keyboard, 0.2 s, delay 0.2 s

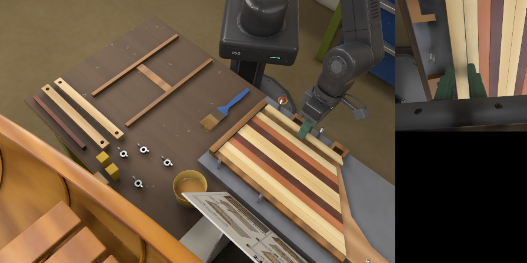R 291 785 490, -16 97 -16, -68 -22 -70, 18. Base. Camera 846, 2 85 53, 100 -2 0

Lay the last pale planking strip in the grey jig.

> a3 f6 w1 x18
